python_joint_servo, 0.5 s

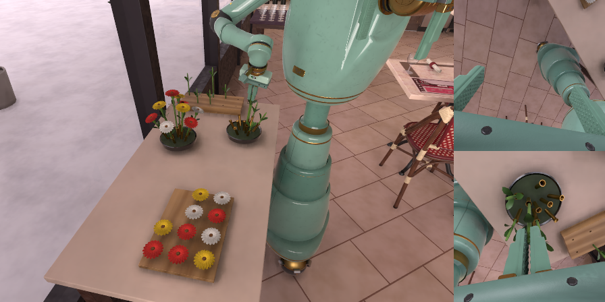R joints 55 27 -92 119 103 -129 102, 261 -110 1038, -4 -22 -97, 62 -77 15, 5. L joints 6 136 0 117 161 -90 46, 313 388 1393, 0 0 -100, 0 -100 0, 110. Torso joints 547. Base. Camera 817 686 1551, -38 -68 -63, -87 49 0
right.servo_j([0.966, 0.463, -1.609, 2.084, 1.790, -2.246, 1.783])
right.gripper.move(0.005)
left.servo_j([0.096, 2.373, 0.003, 2.039, 2.808, -1.574, 0.799])
left.gripper.move(0.110)
torso.move(0.547)
base.move(0.000, 0.000, 0.000)

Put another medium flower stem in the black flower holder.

right.servo_j([0.945, 0.463, -1.601, 2.079, 1.769, -2.243, 1.771])
right.gripper.move(0.000)
left.servo_j([0.097, 2.373, 0.003, 2.040, 2.809, -1.574, 0.799])
